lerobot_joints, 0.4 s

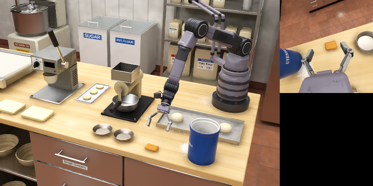R joints -14 62 98 -42 -30 -162, 551 209 997, 55 49 -68, 67 -74 1, 79. Camera 1126 1330 1801, -36 -82 -45, -92 39 2
{"j1.pos": -14.2, "j2.pos": 61.6, "j3.pos": 98.1, "j4.pos": -42.0, "j5.pos": -30.3, "j6.pos": -162.1, "grip.pos": 86}

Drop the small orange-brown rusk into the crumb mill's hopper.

{"j1.pos": -12.1, "j2.pos": 67.2, "j3.pos": 95.5, "j4.pos": -43.9, "j5.pos": -36.8, "j6.pos": -164.1, "grip.pos": 86}
